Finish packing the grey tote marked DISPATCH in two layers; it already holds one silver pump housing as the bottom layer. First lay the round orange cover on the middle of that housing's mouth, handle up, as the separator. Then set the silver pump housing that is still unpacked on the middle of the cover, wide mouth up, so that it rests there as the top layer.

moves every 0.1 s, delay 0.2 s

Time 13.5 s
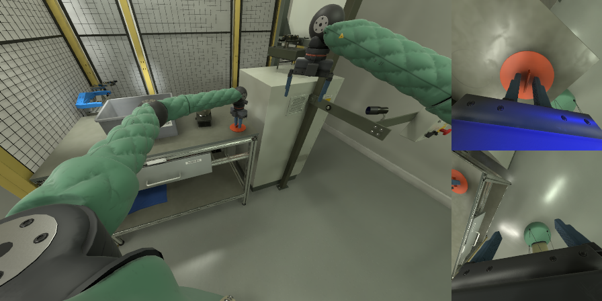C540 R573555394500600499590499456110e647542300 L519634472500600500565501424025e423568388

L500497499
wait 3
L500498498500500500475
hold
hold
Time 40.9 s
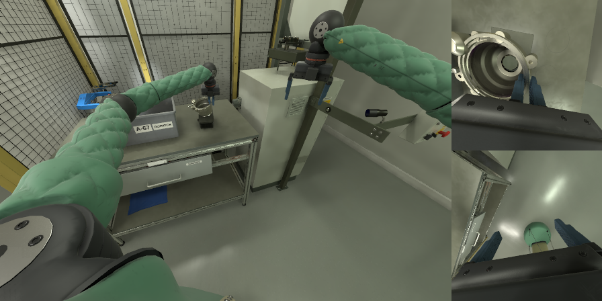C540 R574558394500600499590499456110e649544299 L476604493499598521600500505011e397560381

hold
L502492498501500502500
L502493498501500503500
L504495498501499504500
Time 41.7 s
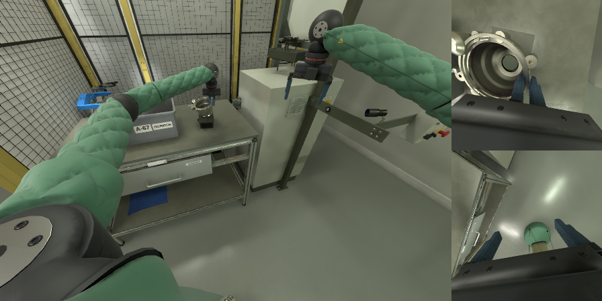C540 R574558394500600499590499456110e648544299 L476605493496598522600503507011e399560381

L505499498500499506500
L505500498500499506500
L505501498500499505500
L505501498500499504500
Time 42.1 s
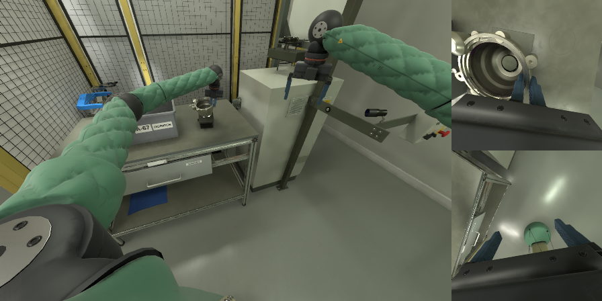C540 R573558394500600499590499456110e648544299 L478607494486597522599512508011e402560383

L504500499500499504500
L503499499499499503500
L503499499
hold
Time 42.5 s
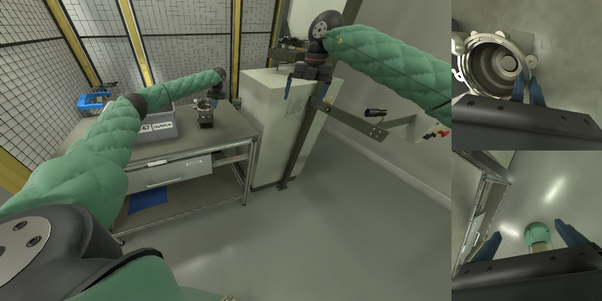C540 R573558394500600499590499456110e648544299 L479609494480596521598519510011e406560384

hold
L502499498
hold
L501498498500500500500
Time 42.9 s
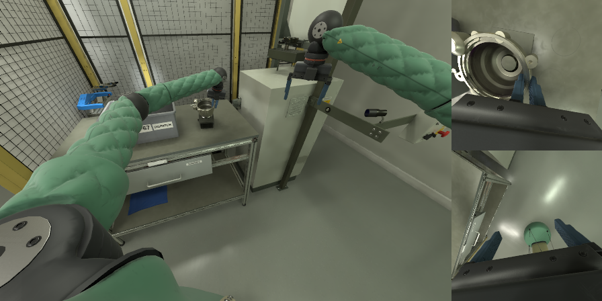C540 R573558394500600499590499456110e648544300 L479609495479596521598519510011e408560385

hold
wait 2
L501498498500500500525
hold
hold
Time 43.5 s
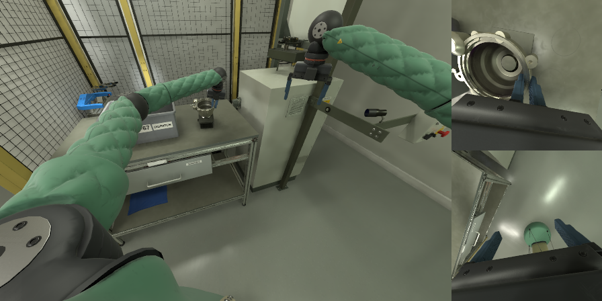C540 R573558394500600499590499456110e648544300 L479609494480596521598519510011e407560385

R501498498
hold
L500499499500500501500
L500501500500499503500
L499505501500499505500
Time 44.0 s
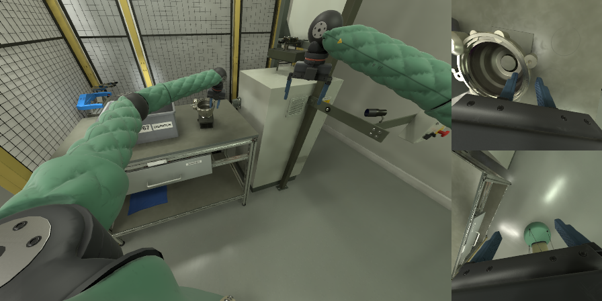C540 R573558394500600499590499456110e648544300 L479609494480596521598519510036e407560385

L497508501500499507500
L495510502499498507500
L494509502499498506500
L494509501500499504500
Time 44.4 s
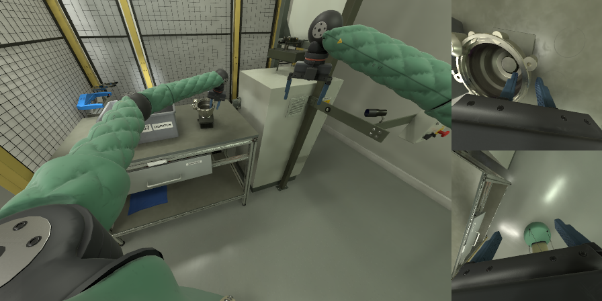C540 R573558394500600499590499456110e648544300 L478612495473594520596525511036e410560386

L494509500
L495507499500500501500
R500498498 L497505499
L499502499
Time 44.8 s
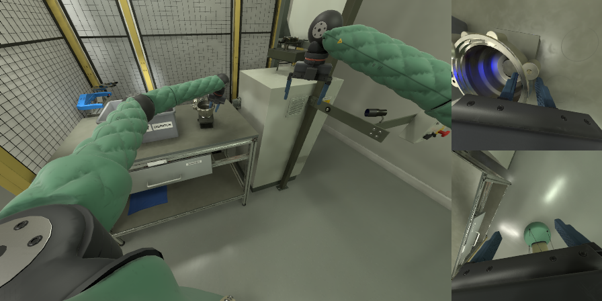C540 R573558394500600499590499456110e648544300 L475616496467593519594531512036e412562386

L500500499
hold
hold
L500498498500500500464
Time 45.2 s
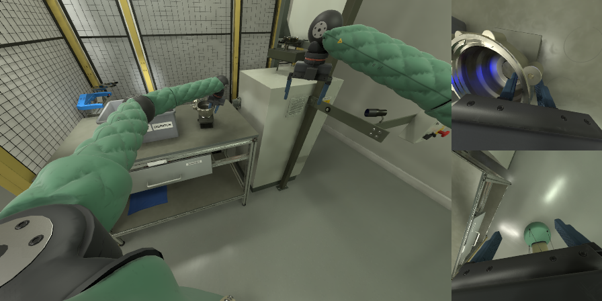C540 R573558394500600499590499456110e648544300 L475618497467592519594531512036e412563386

hold
hold
hold
hold
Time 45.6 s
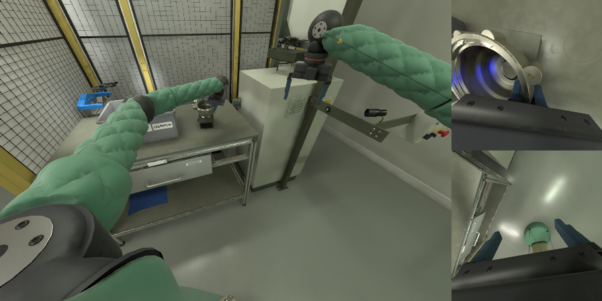C540 R573558394500600499590499456110e648544300 L475619497467593519594531512014e412563386

hold
L500496498500500502500
L500494498500500503500
L500491497
L500487497500499504500
L500483496
L502479495
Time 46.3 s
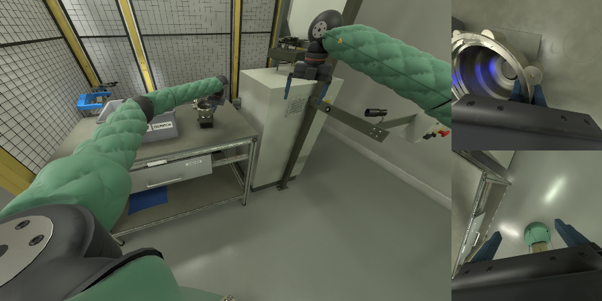C540 R573558394500600499590499456110e648544299 L475618496468593519595530512013e411563386

L502479494
L503476494
L502479495e519495505
L501481496e518494505
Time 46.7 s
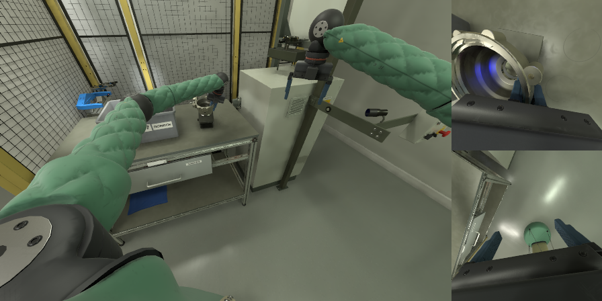C540 R573558394500600499590499456110e648544299 L475614495467593519594531513013e411561385

L501488497e518498504
L501490497500500504500e519500504
Le519500505
L501493497500500505500
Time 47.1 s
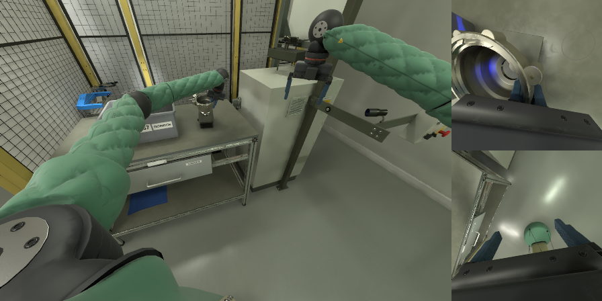C540 R573558394500600499590499456110e648544299 L475609494467593519594531513013e410558385

hold
hold
L500492498501500504500
L500491498
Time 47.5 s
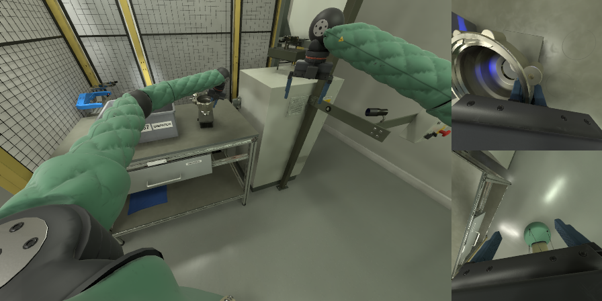C540 R573558394500600499590499456110e648543299 L475608494466592518594532513013e411557385

L500489497
L500487496
L500484496
L500482496
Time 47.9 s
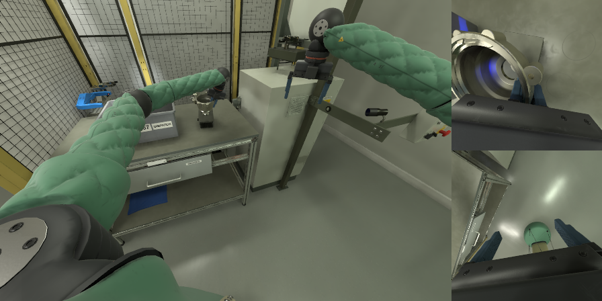C540 R573558394500600499590499456110e648543299 L475607494465592519594533513013e411557385

L500480496
L499479496
L498476495
L496475494499501504500
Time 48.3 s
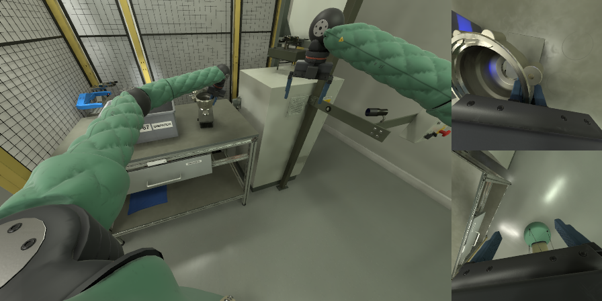C540 R573558394500600499590499456110e648543299 L475603493465592519593533513013e410555385

L495474493e509494502
Re494501506 L494474494e508493502
Re493502506 L492473493499501503500e506492502
Re493505506 L490472493e505493501
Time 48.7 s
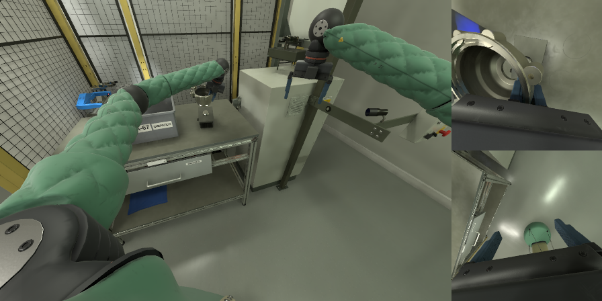C540 R573558394500600499590499456110e648544299 L474596492465592519593534512013e408553385

L487470493498502503500
L485470493498502503500
L482472493498502503500
L480474492498502503500
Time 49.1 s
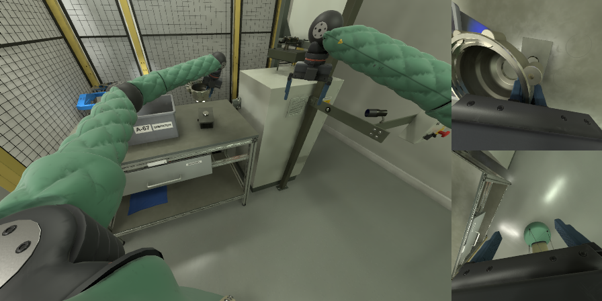C540 R573559394500600499590499456110e648544299 L469588490465592518594533510013e404550383

L477476490498502503500
L474477489498503503500
L472478489498503502500e491492495
L471480489498503502500e491492495
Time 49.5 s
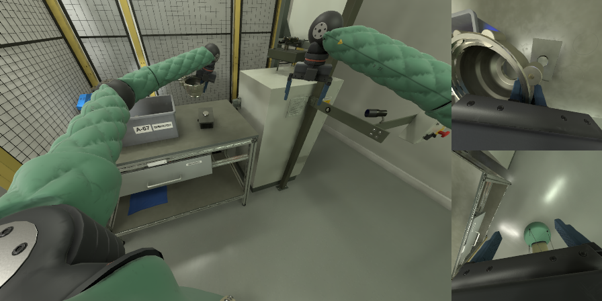C540 R573559394500600499590499456110e648544299 L461579487466593516594534506013e398548381

Re492505506 L470482490497503503500e490497495
L470484490497503504500
L469486489497503503500
L467487489497503503500
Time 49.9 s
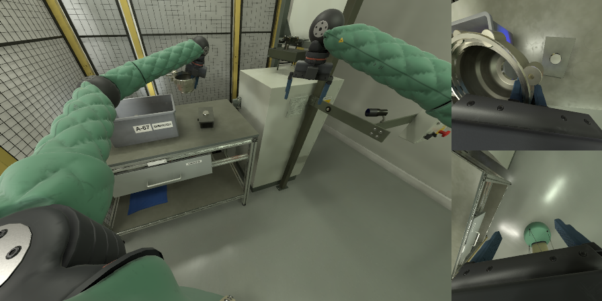C540 R574558394500600499590499456110e648544299 L449573484468594514595532500013e388545377

L466487489498503503500
L466489488498503503500
L466491487498503503500e487498491
L467492487497503503500
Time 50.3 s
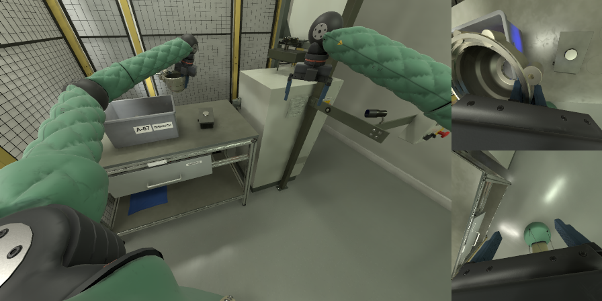C540 R574559394500600499590499456110e649545299 L435571480469594511594532494013e379545372

L469492489497503503500
L469494490498504503500
L468495492498504503500
L468496492498503503500
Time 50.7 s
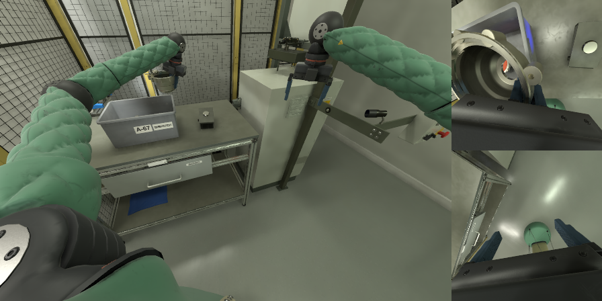C540 R574559394500600499590499456110e649545299 L421570476470595508594531488013e370545366

L467497491498502503500
L468500490499502503500
L469502489499503503500
L471503489499503503500
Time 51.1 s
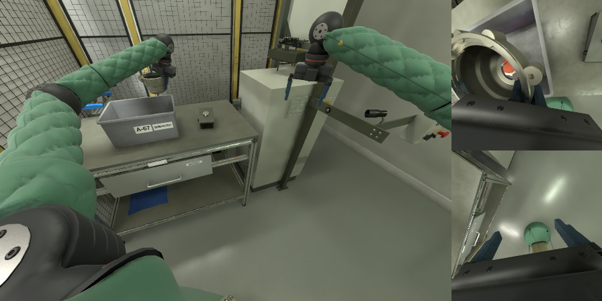C540 R574559394500600499590499456110e649545299 L408572473470595506594530482013e363547361

L474505490499502503500
L476506491499502503500
L477509493499502503500
L479511494499501503500
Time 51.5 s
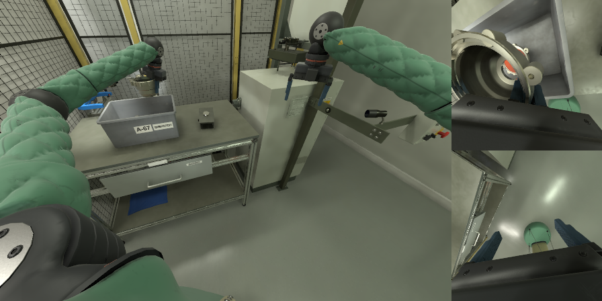C540 R574559394500600499590499456110e649545299 L396576470471596504593529477013e356549355

L481513494500501503500
L484513493500501503500
L487512494500501503500
L491511495
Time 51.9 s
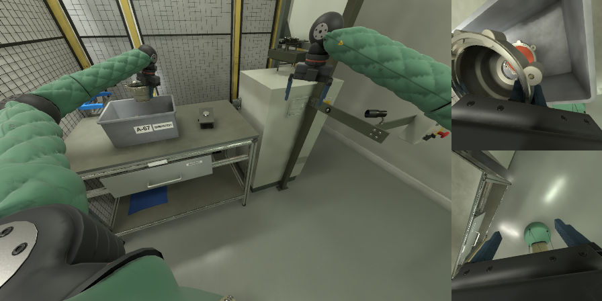C540 R574559394500600499590499456110e649545299 L388582468472596502592528474013e351551351

L493511497501501504500
L494510498
L496510498
Re493502506 L497508498e505502505
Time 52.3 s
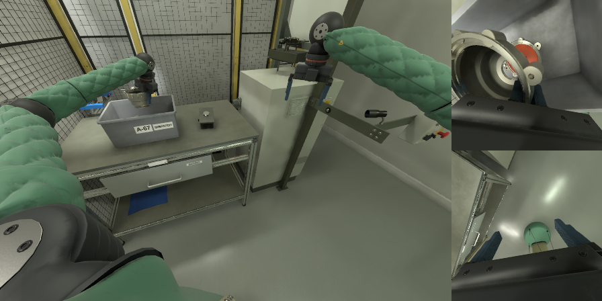C540 R575559394500600499590499456110e650545299 L382591466472596501592527472013e349553348

L498506498e506502506
L499503499e508502507
L500501499e508502508
L500500499e509502509
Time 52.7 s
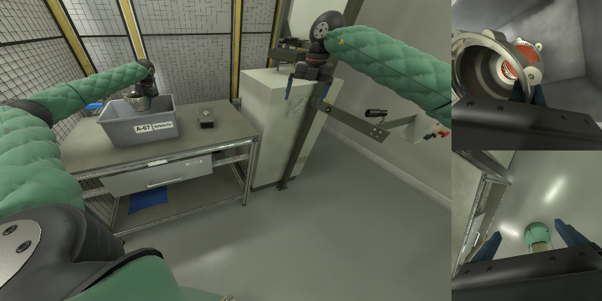C540 R575558394500600499590499456110e650544299 L380597466472596501592528471013e348553347

L500498498e508502508
Le507502508
L501495498
L501493498
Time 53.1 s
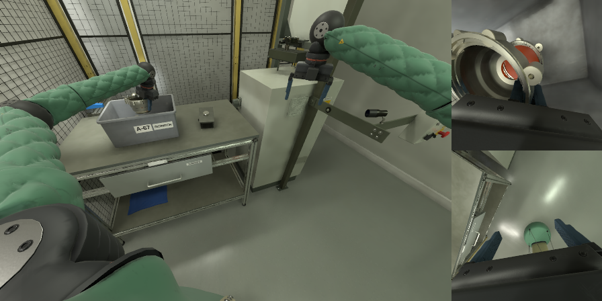C540 R575558394500600499590499456110e650544299 L380600466471596501592528471013e348553347

hold
hold
hold
hold
L500495499502500502500
